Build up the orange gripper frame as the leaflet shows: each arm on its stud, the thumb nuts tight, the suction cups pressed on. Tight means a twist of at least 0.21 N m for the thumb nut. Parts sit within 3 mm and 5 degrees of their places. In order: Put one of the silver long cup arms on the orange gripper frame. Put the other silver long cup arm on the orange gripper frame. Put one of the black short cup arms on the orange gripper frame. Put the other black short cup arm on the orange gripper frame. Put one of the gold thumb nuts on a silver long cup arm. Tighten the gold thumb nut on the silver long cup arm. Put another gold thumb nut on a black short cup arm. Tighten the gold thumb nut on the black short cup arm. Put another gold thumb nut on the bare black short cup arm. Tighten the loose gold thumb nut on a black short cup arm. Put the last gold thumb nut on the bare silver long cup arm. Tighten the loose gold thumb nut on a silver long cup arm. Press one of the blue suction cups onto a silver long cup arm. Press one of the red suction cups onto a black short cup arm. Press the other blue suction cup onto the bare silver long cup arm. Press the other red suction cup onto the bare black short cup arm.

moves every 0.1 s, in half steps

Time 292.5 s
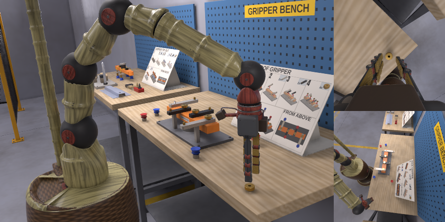C517 R552617464500600501463501407042e465502498

hold
hold
R497496504
hold
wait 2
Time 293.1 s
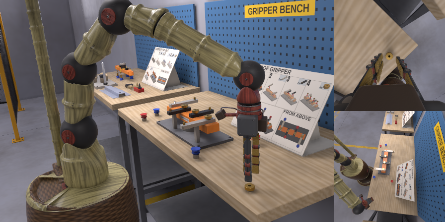C517 R552617464500600501463501407042e465502498

R496504501
R496514501
R498524502
R498532502
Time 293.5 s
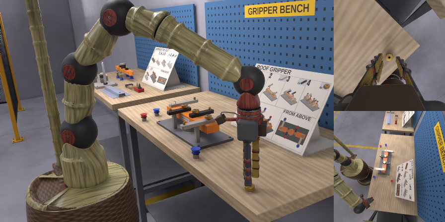C517 R552621464500600501463501407042e466503498

R498532502
R498524502
R496514501
R496508501
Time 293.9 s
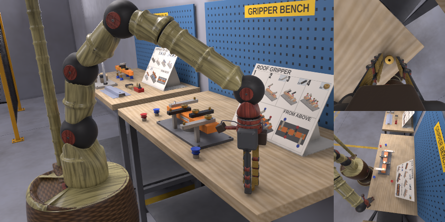C517 R552627464500600501463501407042e468505497

hold
hold
R498496502500498500472
hold
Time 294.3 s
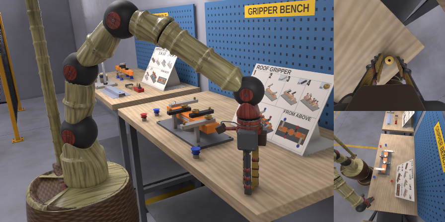C517 R552627464500600501463501407042e468505497

hold
hold
R498496500
hold
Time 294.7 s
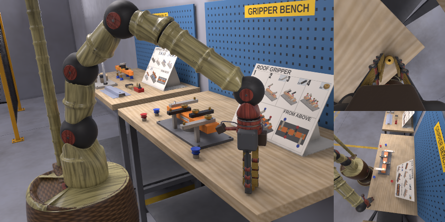C517 R552627464500600501464501407029e468505497

hold
hold
hold
hold
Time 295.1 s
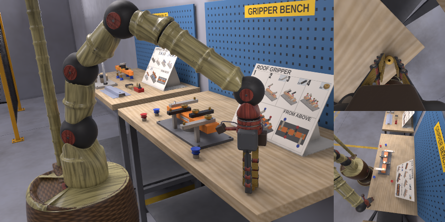C517 R552627464500600501464501407028e468505497

hold
R498490502
R498482502
R498468502
R498458500
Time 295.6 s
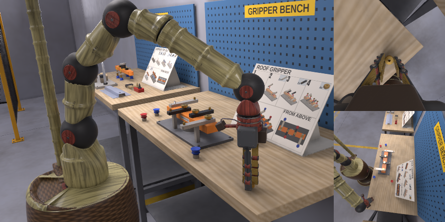C517 R552624464500600501464501407028e467504497

R498450500
R498450500
R498460502
R498474502
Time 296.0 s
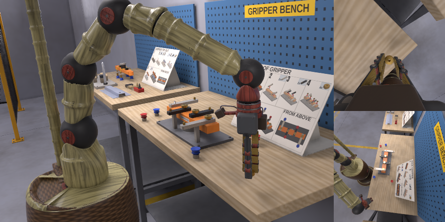C517 R552615464500600501464501407028e464502499

R498486502
R498492500
hold
hold
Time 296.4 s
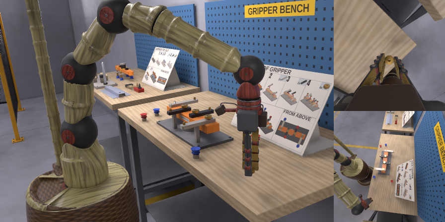C517 R552613464500600501464501407028e464501499

R493490517498494498500
R488484536498482498500
R478476565500466500500
R470470588502452502500
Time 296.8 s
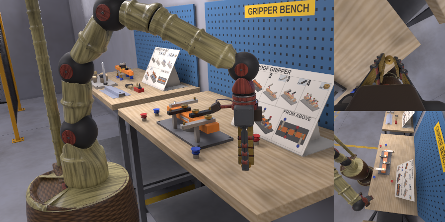C517 R550611472500600500477500403028e459499503

R465468606500438500500
R464468613502428500500
R461468617502420502500
R463470617502416502500
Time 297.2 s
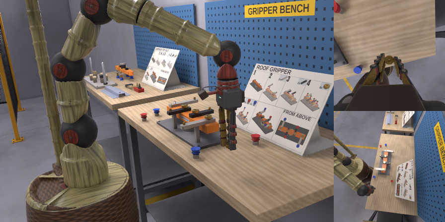C517 R543606493500600500521500402028e448494512

R463472619502410500500
R461474619502406500500
R461474619502404502500
R463476619502402502500
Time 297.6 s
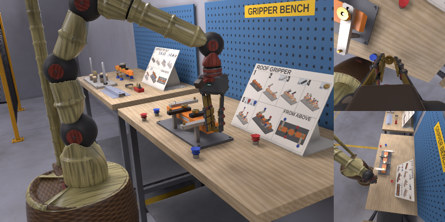C517 R534600522500600499584499445028e438491519

R463478617504398503500
R463478617504398503500
R463480617504398501500
R463482617502398500500
